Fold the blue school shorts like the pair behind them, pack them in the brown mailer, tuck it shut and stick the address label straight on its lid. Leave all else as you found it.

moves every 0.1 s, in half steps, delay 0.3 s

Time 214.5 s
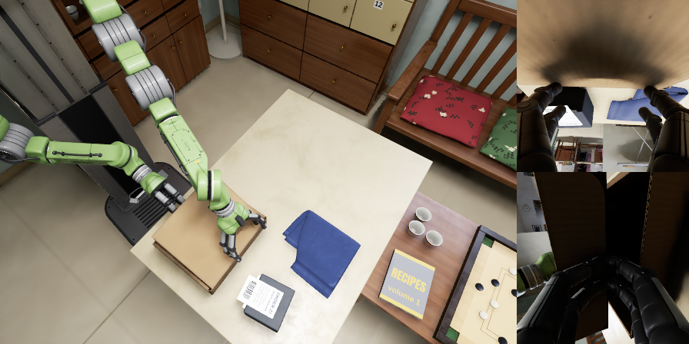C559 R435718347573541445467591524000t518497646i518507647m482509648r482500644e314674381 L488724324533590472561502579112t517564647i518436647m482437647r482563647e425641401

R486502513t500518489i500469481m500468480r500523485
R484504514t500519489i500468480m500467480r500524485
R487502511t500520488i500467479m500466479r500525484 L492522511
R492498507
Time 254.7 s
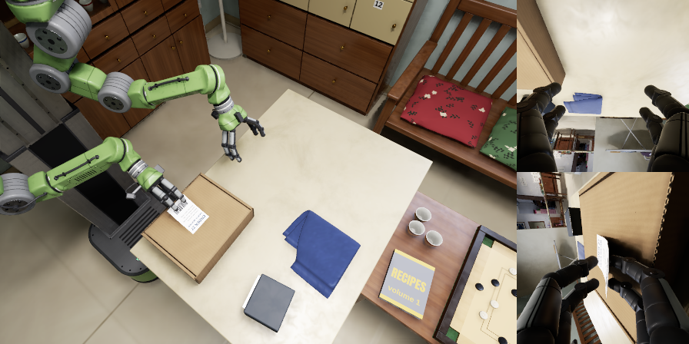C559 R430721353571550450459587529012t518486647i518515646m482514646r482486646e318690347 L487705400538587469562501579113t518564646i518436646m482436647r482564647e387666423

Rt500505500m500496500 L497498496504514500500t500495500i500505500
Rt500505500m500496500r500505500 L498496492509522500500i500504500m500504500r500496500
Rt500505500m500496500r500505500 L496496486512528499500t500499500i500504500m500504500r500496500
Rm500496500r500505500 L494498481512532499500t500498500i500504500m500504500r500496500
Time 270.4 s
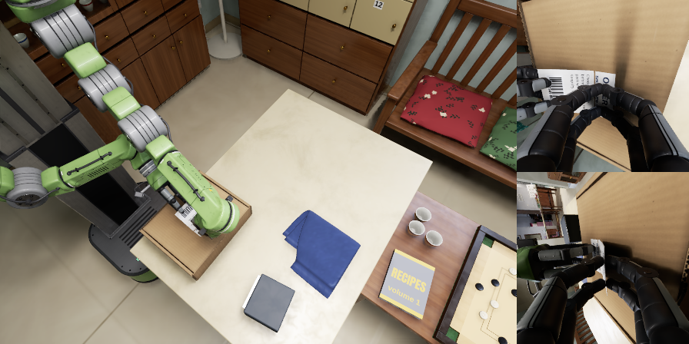C559 R436722351564554445459584535000t518495646i518509647m482512646r482496645e327689351 L453729337466590527572543446000t518503645i518494647m482494647r482503646e422652375

Rt500490500i500510499m500507500r500490501
Ri500509499m500504500r500491501
Rm500500501r500495501
R496498503503500504500m500498501
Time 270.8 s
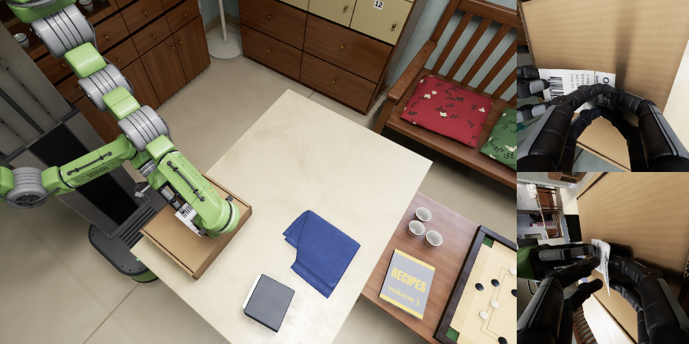C559 R436722351564554445459584535012t518487647i518516647m482518646r482490645e327689351 L453729337466590527572543446000t518503645i518494647m482494647r482503646e422652375

R496498503505500507500i500500499m500497500
R495498502507500508500i500499499m500498500
R494498503507500508500i500498499
R493498505506500510500i500498499
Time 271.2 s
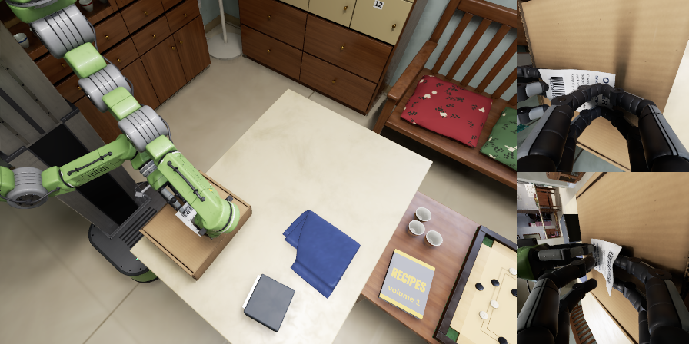C559 R436722351563555446458583536023t518483646i518522647m482519647r482484646e327689351 L453729337466590527572543446000t518503645i518494647m482494647r482503646e422652375

R493498505506502510500i500498499
R492498507506502510500i500498499
R492498507506500510500 L496508503
R498498499500500500500i500499499
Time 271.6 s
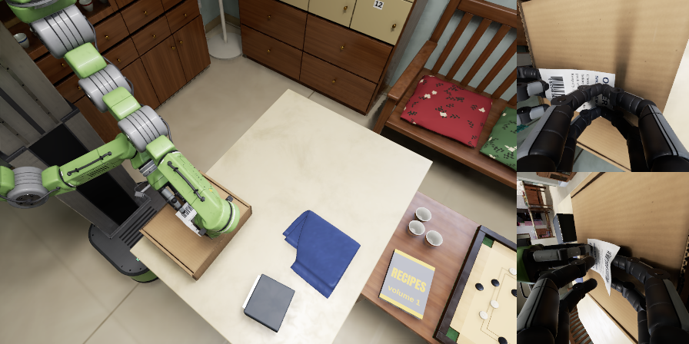C559 R435722351560561448453579539021t518483646i518520647m482518647r482483646e328688351 L453729337466590527572543446000t518503645i518494647m482494647r482503646e422652375

Ri500499500
R501502498i500499501
hold
hold
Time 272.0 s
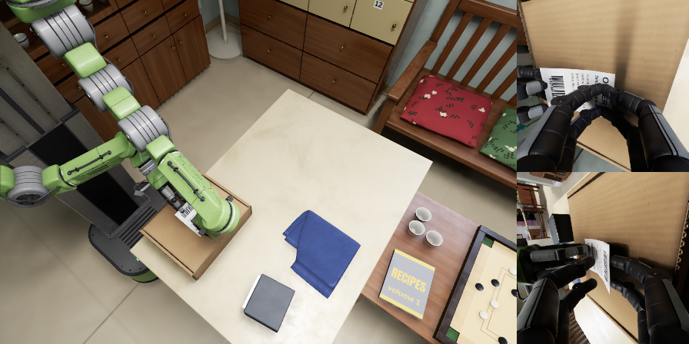C559 R435722351558564449451577540019t518483646i518518646m482518647r482483646e329688352 L454729337466590526572543446000t518503645i518494647m482494647r482503646e422652375

hold
hold
R497500501 L496510503
R496500503
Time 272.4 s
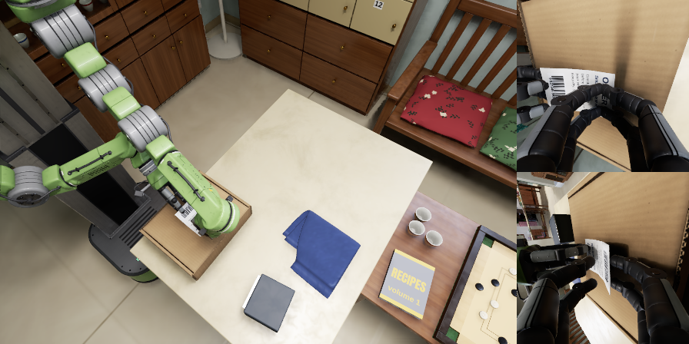C559 R435722352558563449451577540018t518483646i518517647m482518647r482483646e329688352 L454729337466590526572543446000t518503645i518494647m482494647r482503646e422652375

R494500503
R493500505
R493502505
R494502506
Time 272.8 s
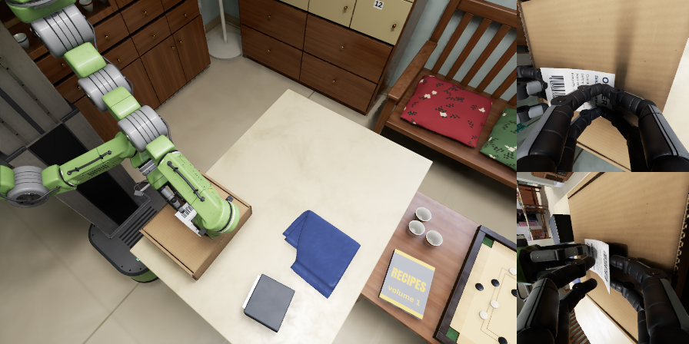C559 R435722352558563449451577540018t518483646i518517647m482518647r482483646e329688352 L454729337466590526572543446000t518503645i518494647m482494647r482503646e422652375

R493500505
R494498503
R492500502
R494500503
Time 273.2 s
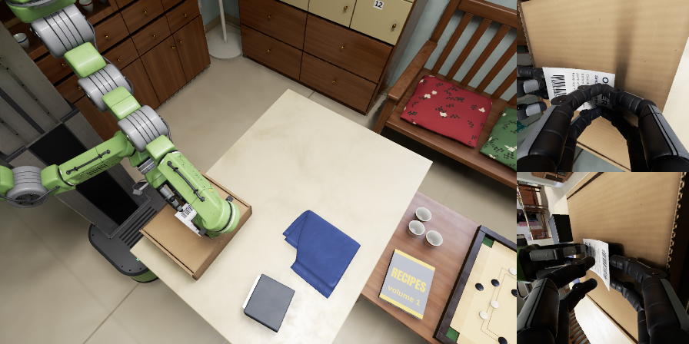C559 R433722353558563449451577540018t518483646i518517647m482518647r482483647e328688352 L454729337466590526572543446000t518503645i518494647m482494647r482503646e422652375

R493500505
R494498506
R495498504
hold
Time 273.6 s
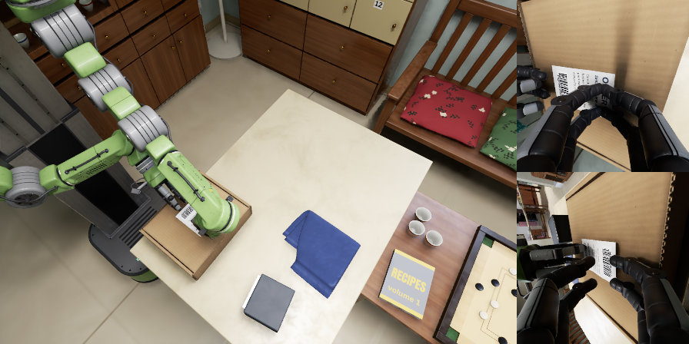C559 R432722354558563449451577540018t518483646i518517647m482518647r482483646e327688351 L454729337466590526572543446000t518503645i518494647m482494647r482503646e422652375

hold
R491494491t500499500i500501500m500501500r500498500 L496502503
R478488482t500493500i500507500m500506500r500493500 L495496504
R467478469t500488500i500512500m500512500r500487500 L494490503498500499500
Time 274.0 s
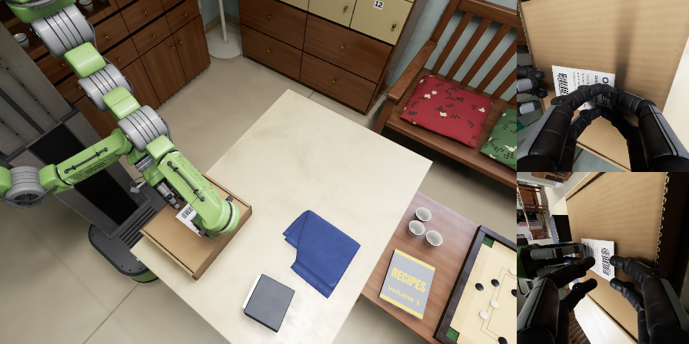C559 R431722355558563449451577540018t518483646i518517647m482518647r482483646e327688351 L454729337466590526572543446000t518503645i518494647m482494647r482503646e422652375

R458470460500502500500t500484500i500516500m500516500r500484500 L494484503497500496500
R456466454502502501500t500483500i500518500m500518500r500482500 L492484502497500494500
R458466451502504501500t500483500i500518500m500518500r500482500 L490488506495500493500
R465468447502504501500t500483500i500519500m500518500r500482500 L489492508493500492500
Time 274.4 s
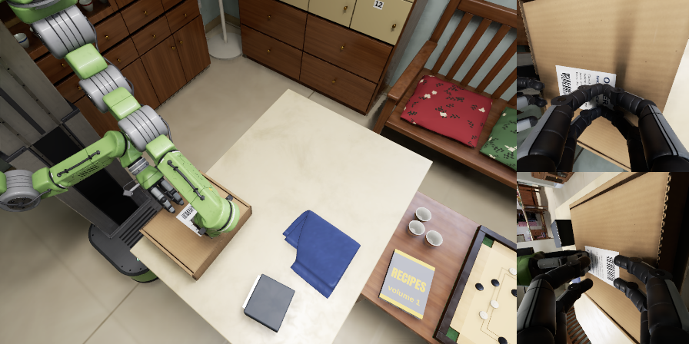C559 R427719350558564449451577541036t518473647i518525647m482525647r482474647e323688349 L453728337466590526572543446000t518504645i518495647m482494647r482503646e421652376

R468470445504504502500t500486500i500515500m500515500r500485500 L490494511493500492500
R474470443504504502500t500492500 L487496511494500490500
R474470443501506503500 L486498513492500489500
R473470445499508502500 L485500512489500487500
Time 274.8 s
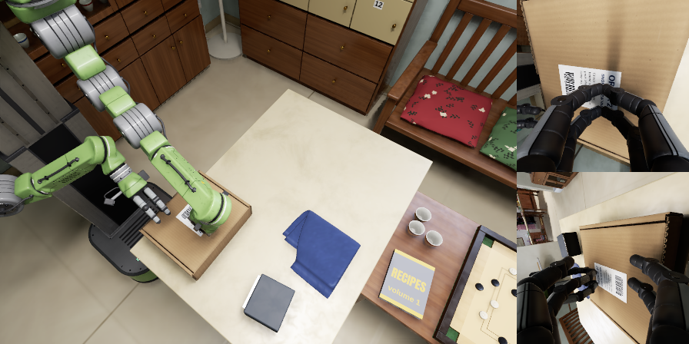C559 R419712339557565450451576543081t518451647i518548647m482547647r482453647e314688345 L452725338472593522575536444000t518504645i518495647m482494647r482503646e416654380

R474470446500510500500 L484500514488500485500
R475472444498512499500 L481502515487500482500
R476472442498512499500 L480504517487500482500
R478472443498512499500 L478506516487500482500
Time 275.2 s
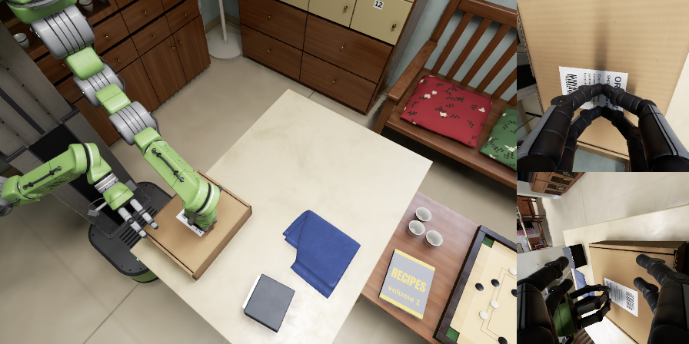C559 R413706327554567449452574547092t518446647i518554647m482554647r482446647e308686343 L450725340480597515577525442000t518504645i518495647m482494647r482503646e409660387

R481472447500512500500 L478506516488500485500
R483476459 L482506513490500488500
R489484474497506501500 L487504511493500492500
R493492487497504501500
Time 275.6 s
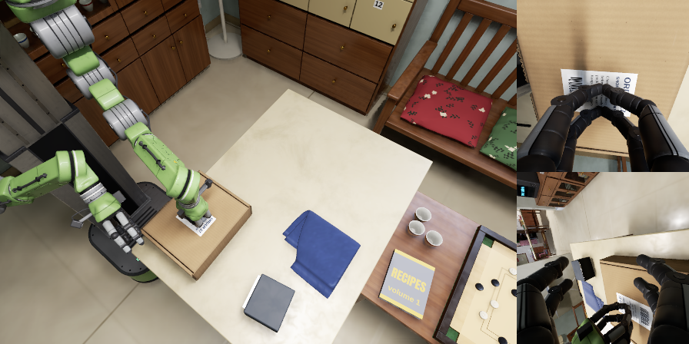C559 R408700314550567445456574550092t518446647i518554647m482554647r482446647e305685344 L446726343494600506580508440000t518504645i518495647m482494647r482503646e399667396

hold
hold
L497500501
hold
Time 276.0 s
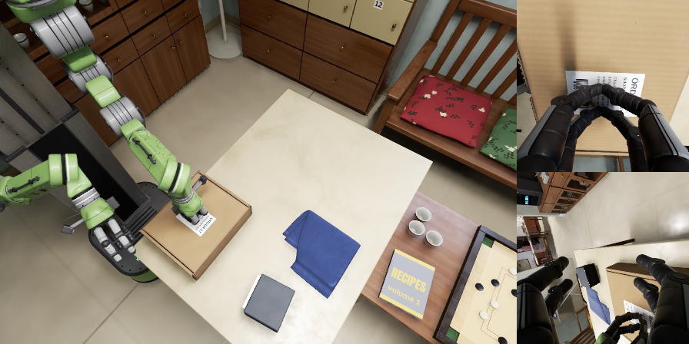C559 R406697309548567443458574552092t518446647i518554647m482554647r482446647e306684345 L444726345499600501580502440000t518504645i518495647m482494647r482503646e393671402

hold
hold
R498500504 L498500504
hold
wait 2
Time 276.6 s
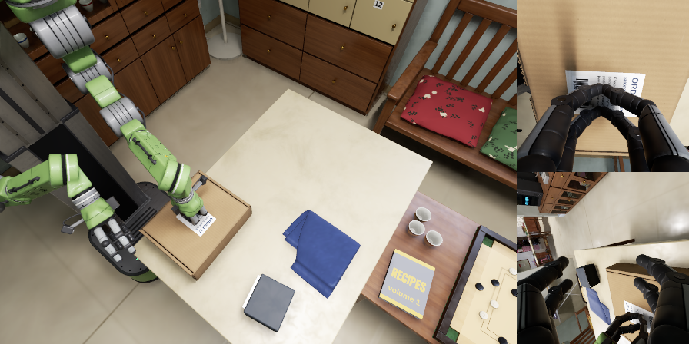C559 R406697309547567443458575551092t518446647i518554647m482554647r482446647e306684345 L444727344498600502580502440000t518504645i518495647m482494647r482503646e393671402

L500502500
L504508497
L505512498
L503512499
L499514502
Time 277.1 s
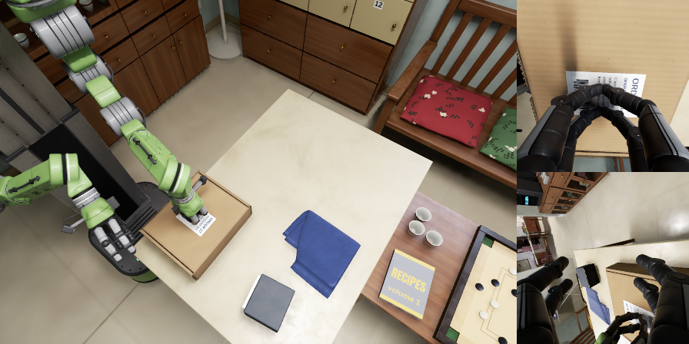C559 R406697310547567443458575551092t518446647i518554647m482554647r482446647e305684345 L444727345498600502580502440000t518504645i518495647m482494647r482503646e393671402

hold
L499510502
R503500499 Li500532479m500533479
hold
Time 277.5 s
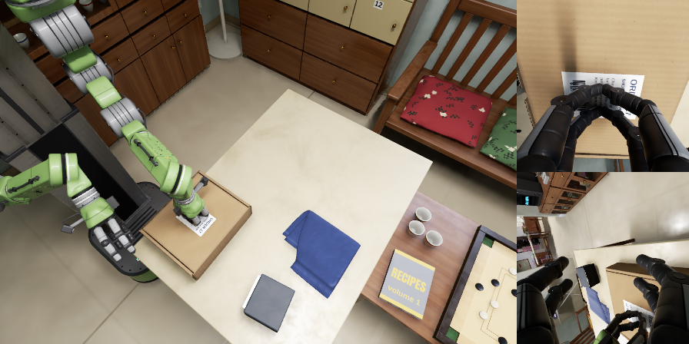C559 R406697310548567442458575551092t518446647i518554647m482554647r482446647e305684345 L445728344499600501580502440000t518504645i518495647m482494647r482504646e394671402

hold
hold
Lt500486491i500527483m500527483r500475484
Lt500508500i500501497m500501497r500501497
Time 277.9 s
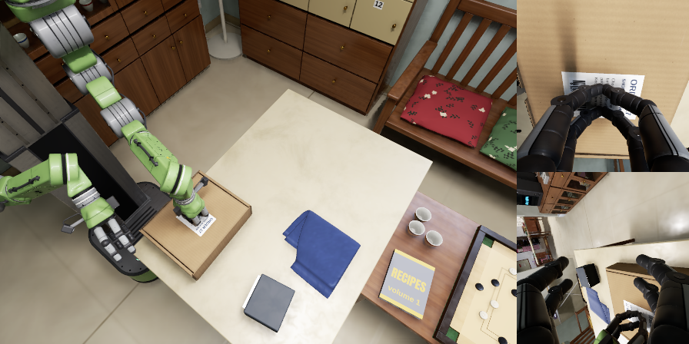C559 R406697310548567442458575551092t518446647i518554647m482554647r482446647e306684345 L445728344499600501580502440000t518504645i518495647m482494647r482504646e394671401

Lt500533502i500469501m500470501r500532501
Lt500539502i500457501m500458501r500543501
Lt500540501i500457501m500458501r500541501
Lt500529498i500468497m500468497r500530497
Lt500519497i500479496m500479496r500522497
Lt500501500i500489497m500492498r500519498
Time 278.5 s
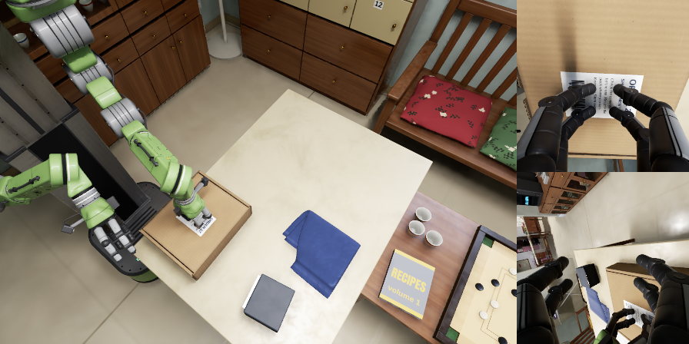C559 R407697310547567443458575551092t518446647i518554647m482554647r482446647e306684345 L445728344499600501580502440038t518529647i518475647m482474647r482527647e394671401

Lt500492502i500501501m500505501
L499508502t500491502i500509502m500509502r500508500
L496510503t500491501r500495502
Lt500488501i500514502m500513502r500482503
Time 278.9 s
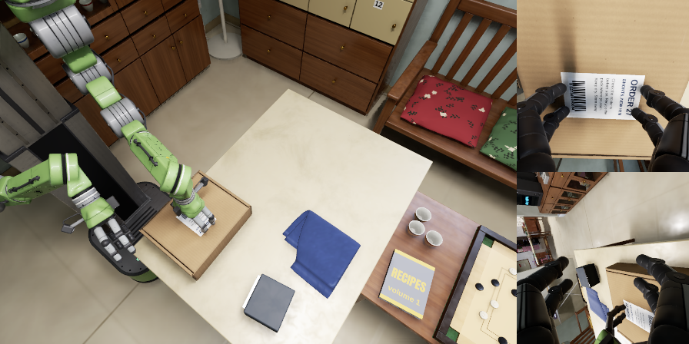C559 R406697310548567442458575551092t518446647i518554647m482554647r482446647e306684345 L445729344499600501580501440100t518557645i518442644m482442645r482553644e393672402

Lt500487500i500513501m500514501r500481502
Lt500488500i500513501m500513501r500484501
L495512504502500501500t500489500i500511500m500511500r500485500
Lt500489500i500510500m500510500r500484500
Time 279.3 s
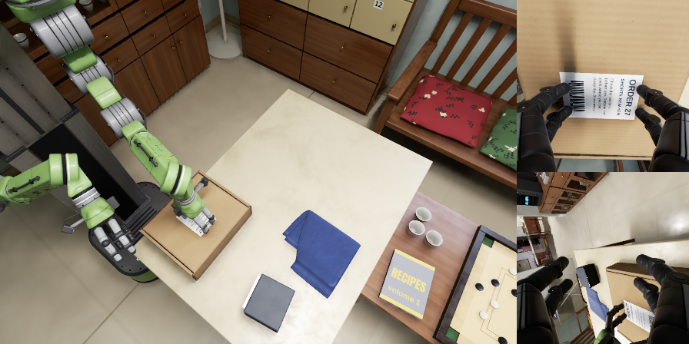C559 R407697310548567443458575551092t518446647i518554647m482554647r482446647e306684345 L445728344500600501580501440087t518552646i518449646m482448646r482554646e393672402

Lt500489500i500510500m500510500r500483500
Lt500491499i500508500m500509500r500484500
L494510506t500496499i500504500m500505500r500490500
Lt500500499i500498500m500499500r500496500
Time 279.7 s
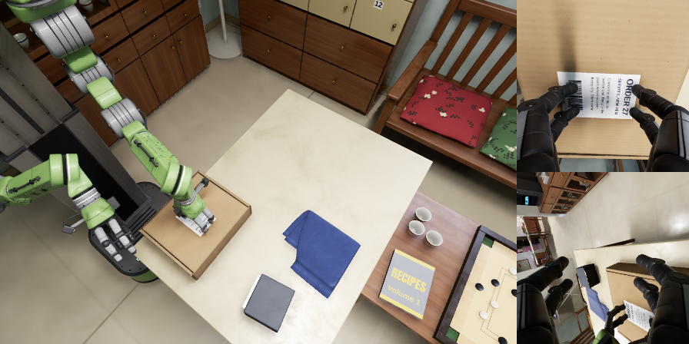C559 R407697309547567443458575551092t518446647i518554647m482554647r482446647e306684345 L446728343499600501580501440070t518545647i518460646m482459647r482547646e394671401

Lt500504500i500493500m500494500r500499500
L495512504t500505500i500492500m500492500r500501500
Lt500508500i500486500m500486500r500507500
Li500486500m500486500r500508500
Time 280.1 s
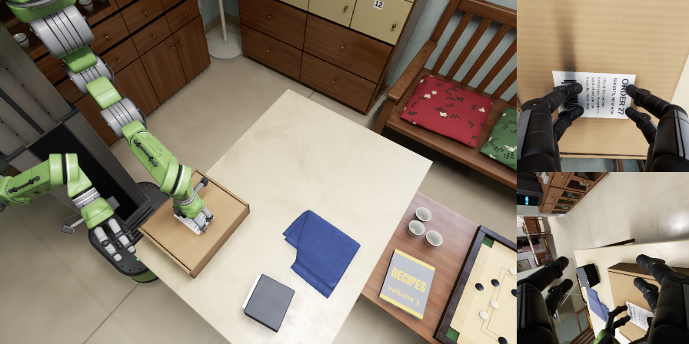C559 R407697310547567443458575551092t518446647i518554647m482554647r482446647e306684345 L445728344499600501580501440058t518538646i518464646m482464646r482542646e394672402

Lt500504501i500488500m500487500r500509501
Li500492500m500491500r500509501
L498510504r500510501
Li500498500m500498500r500510501
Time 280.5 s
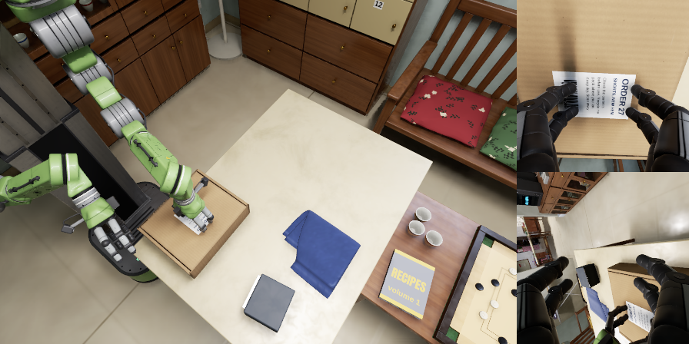C559 R406697310548567443458575551092t518446647i518554647m482554647r482446647e306684345 L445728344499600501580501440077t518546646i518454646m482454646r482543646e394672402

Li500500501m500501500r500511501
Li500502501m500503500
Lt500499499i500503500m500505500r500512501
Li500504500m500505500r500513500
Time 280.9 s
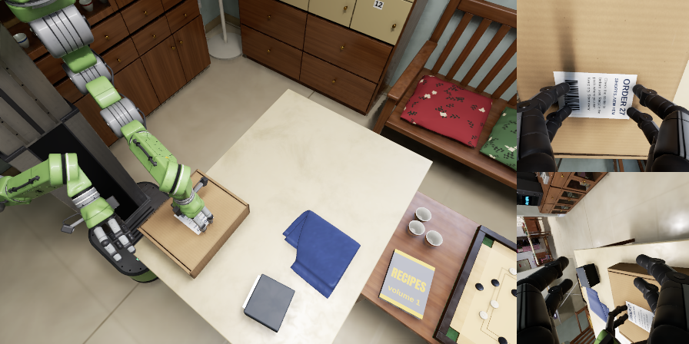C559 R406697310548567442458575551092t518446647i518554647m482554647r482446647e306684345 L445728344500600501580501440085t518548647i518447647m482447646r482544646e393672402

Li500504500
Li500504500m500502500r500513500
Li500505500r500511500
Lt500501501
L499512502500498500500i500505501m500502501
Lr500509501
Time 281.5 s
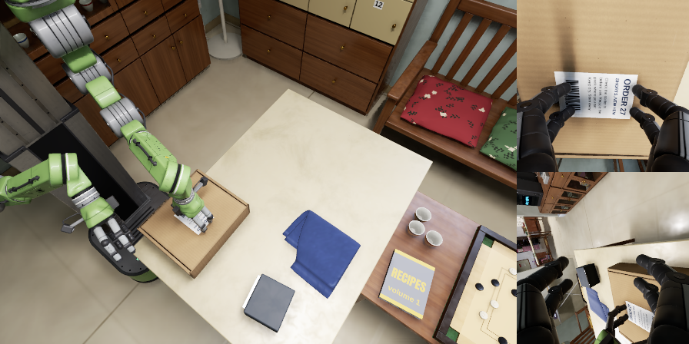C559 R406697310548567442458575551092t518446647i518554647m482554647r482446647e306684345 L445728344500600501580501440082t518547646i518450646m482451646r482549646e393672402

hold
L500512500r500501501
L503512499m500502500r500500501
L504512497i500505501m500503500r500499500
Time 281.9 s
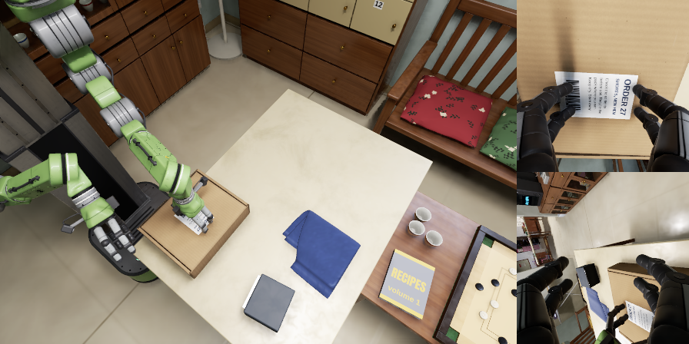C559 R406697310548567442458575551092t518446647i518554647m482554647r482446647e306684345 L445728344500600500580500440081t518548647i518451647m482451647r482555647e393672402

L506512497r500498500
L507512495502500501500r500498499
L508512493i500507500r500499500
L510512494i500508500r500499500
L510510494i500508500
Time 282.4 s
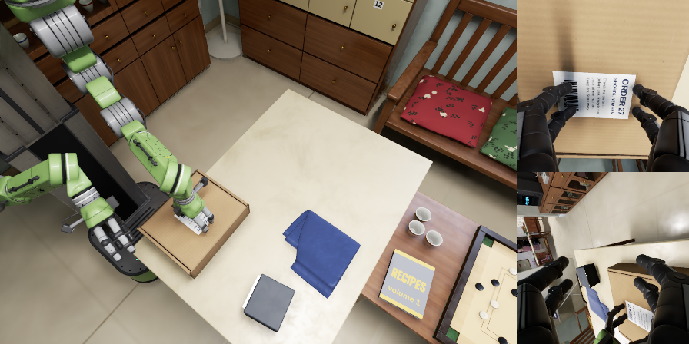C559 R406697310548567442458575551092t518446647i518554647m482554647r482446647e306684345 L446728344500600500580500440083t518548647i518450647m482453647r482551647e394672402

L510512494r500504500
L510512494r500505501
L510512494r500506500
L508512493r500505501
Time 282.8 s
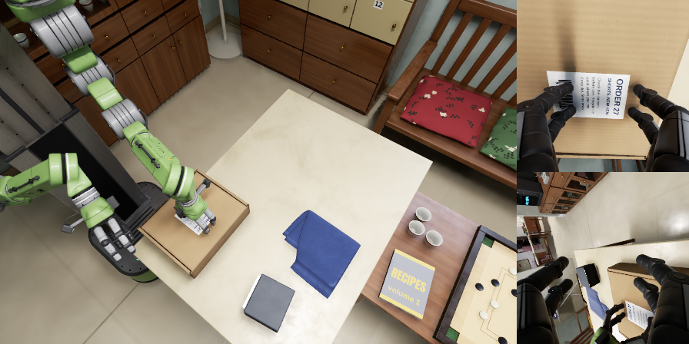C559 R406697310548567442458575551092t518446647i518554647m482554647r482446647e306684345 L447728342500600501580501440080t518548647i518453647m482453647r482545646e395671400

L508512493r500507501
L507512495r500507501
L507512495r500509501
L506512497i500504501r500510501
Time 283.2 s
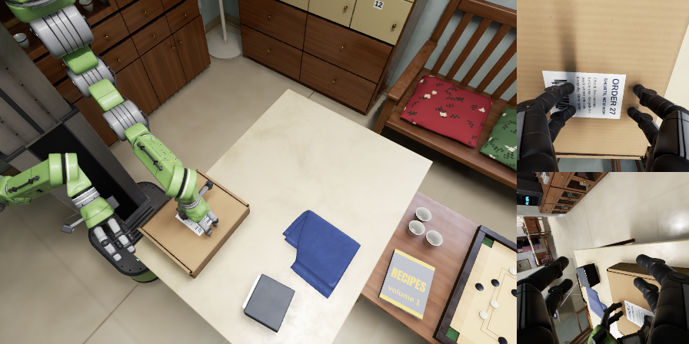C559 R406697310548567442458575551092t518446647i518554647m482554647r482446647e306684345 L449728341500600501580501440079t518548647i518453646m482452647r482545646e397670398

L505512498r500510500
Li500503501r500511500
hold
Lm500501500
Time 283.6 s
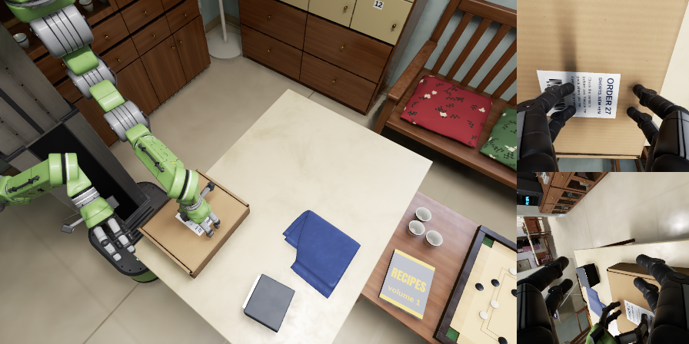C559 R406697310548567442458575551092t518446647i518554647m482554647r482446647e306684345 L451728340500600501580500440079t518548647i518453647m482452647r482544647e398670397

Li500505500
R504502509500498500500t500508500i500496500m500496500r500504500
R510508523500496500500 Lr500505500
R516514542500494500500r500504500
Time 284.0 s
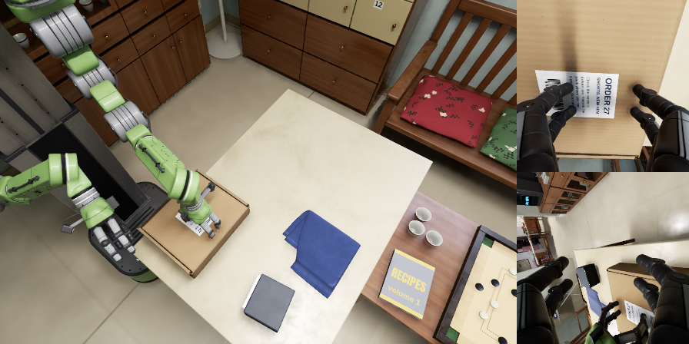C559 R406697310548567442458575551092t518446647i518554647m482554647r482446647e306684345 L451728339500600501580501440081t518548647i518452647m482453647r482550647e399670397

R518520559500490500500t500501500i500496500m500496500r500504500 Lr500504500
R517524570500486500500t500499500i500496500m500496500r500504500 Lm500499500
R514528573500486500500t500500499i500496500m500496500r500505500 Li500505500r500503500
R507532572500486500500t500502500i500496500m500496500r500505500
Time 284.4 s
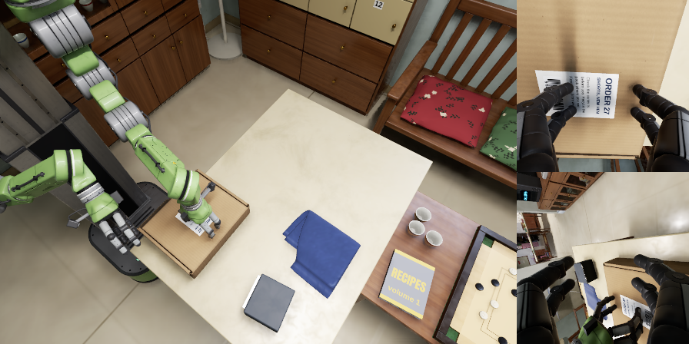C559 R408699316550566444456575550081t518454647i518550647m482550647r482450647e306685344 L451728339500600501580501440080t518548647i518452647m482453647r482550647e399670397

R498534572499488497500t500503500i500496500m500496500r500505500 Lr500502500
R491536572497488496500t500503500i500496500m500496500r500505500 Li500505501
R485540571496488495500t500503500i500495500m500496500r500505500
R483542570495490493500t500505500i500495500m500496500r500505500 Lr500502501
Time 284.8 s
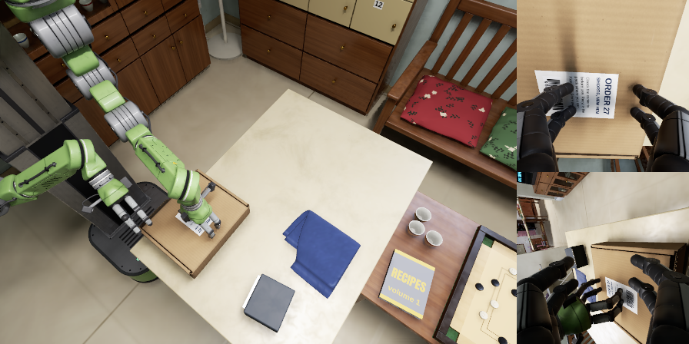C559 R411705331555566448452575545075t518454647i518545647m482545647r482456647e306686343 L451728339500600501580501440080t518548647i518452646m482453646r482549646e399670397

R484544569495490493500t500505500i500495500m500495500r500505500
R489548564495490493500t500505500i500495500m500495500r500505500 Lr500501501
R497552562495494493500t500505500i500495500m500495500r500505500 L499512502
R503560558493496492500t500505500i500495500m500495500r500505500
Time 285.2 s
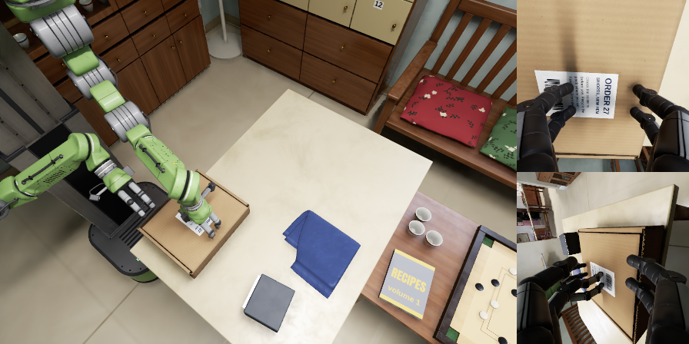C559 R407713346561561450453579538065t518459647i518540647m482541647r482461647e304687339 L451728339500600501580501440080t518548647i518452647m482452646r482549646e399670397

R508564554494498490500t500505500i500495500m500495500r500505500 Lr500500501
R514566546495498493500t500505500i500495500m500495500r500505500
R523562537497498494500t500505500i500494500m500494500r500505500
R526552527t500505500i500494500m500494500r500505500 Lr500500501
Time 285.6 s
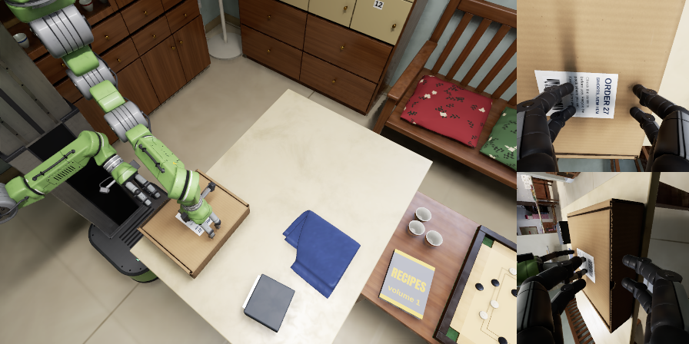C559 R407725359567554449456584532053t518465647i518534647m482535647r482467647e308689339 L451728339500600501580500440080t518548647i518452647m482452646r482549647e399670397

R523538521501500498500t500505500i500494500m500494500r500506500 Lr500499500
R515522515500500500500t500505500i500494500m500494500r500506500
Rt500501500i500494500m500494500r500506500
Rt499502499i500494500m500494500r500506500
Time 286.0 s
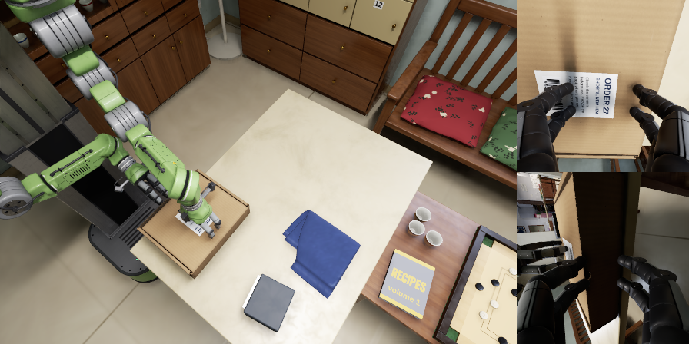C559 R412736366570550448460587530041t518471647i518528647m482528647r482473647e314692345 L451728339500600501580500440080t518548647i518452647m482452646r482549647e399670397

Ri500494500m500494500r500506500 Lr500498500
Rt499502500i500494500m500494500r500506500
Rt499501500i500494500m500494500r500506500 Lr500497500
Ri500494500m500494500r500506500
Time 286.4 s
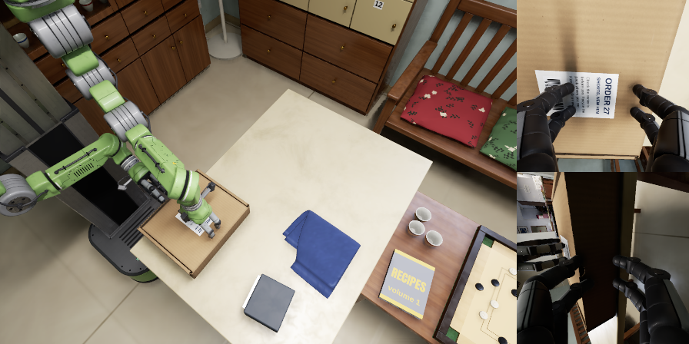C559 R412738368570548447461587529039t519465647i518520647m482521647r482480647e317692347 L451728339500600501580500440079t518548647i518453647m482452646r482549647e399670396

Ri500494500m500494500r500506500 Li500503500
Rt499501500i500494500m500494500r500506500 Lr500496500
Ri500494500m500494500r500506500
Ri500494500m500493500r500506500
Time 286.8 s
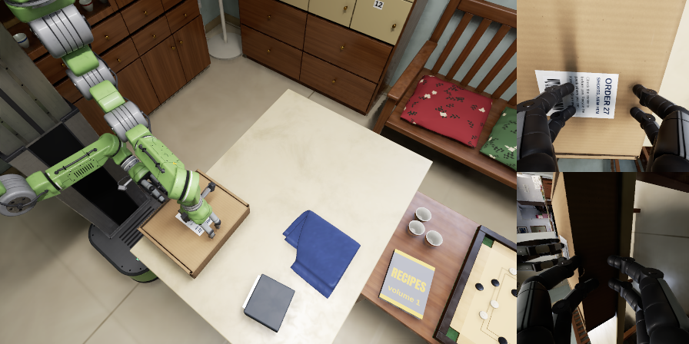C559 R412738368570549447461587529033t519464647i518513647m482514647r482487647e317692347 L451728339500600501580501440079t518548647i518453647m482452646r482549646e399670396

Rt500502499i500496498m500496498r500503498
Rt500507499i500492496m500492496r500508496 Li500502501
Lm500501501r500496501
hold
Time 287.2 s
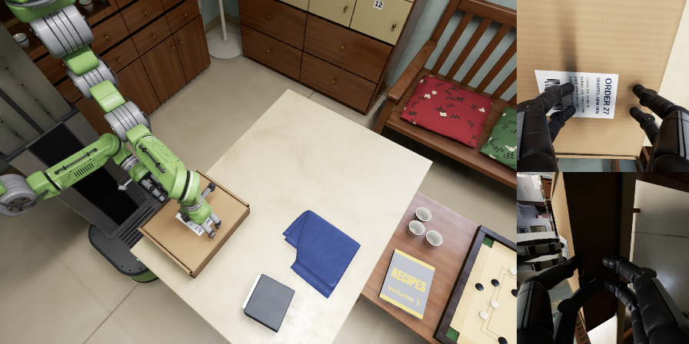C559 R412738368570549447461587529026t519464647i518507647m482508648r482493647e317692347 L451728339500600501580501440079t518548647i518453646m482452646r482548646e399670396

hold
Lm500502500
Lr500496500
hold
Li500502501
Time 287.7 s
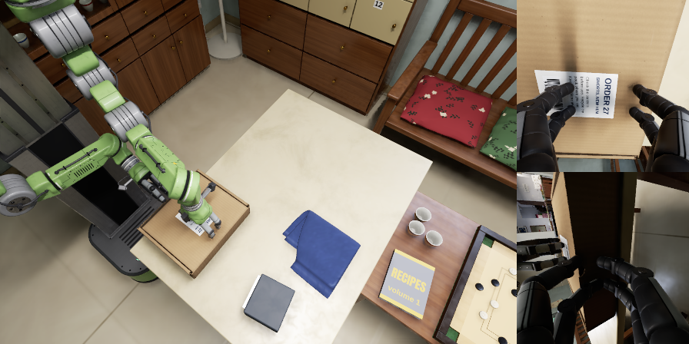C559 R412738368570549447461587529018t519465646i518500644m482507646r482494646e317692347 L451728339500600501580501440079t518548647i518453647m482452647r482547646e399670396

Lm500502500
Li500501500
hold
hold
hold
Li500501501
hold
hold
Li500500501r500497501
hold
hold
Lm500499500r500498500
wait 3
Lm500499500
Lr500499501
Lm500499500
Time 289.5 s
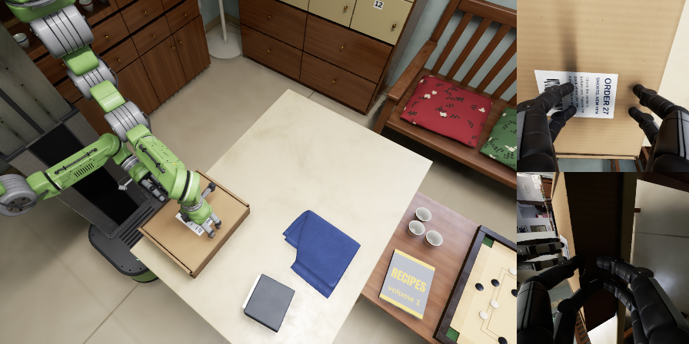C559 R412738368570549447461587529018t519465646i518500644m482507646r482494646e317692347 L452728339500600501580501440080t518548647i518453647m482453647r482547647e399670396

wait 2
R499504502 Li500499500r500499500
R495502504
R494502503
R492502502t499507499i500498499m500492496r500508496
Rt500505499i500496498m500489495r500511495 Lm500501500r500501500
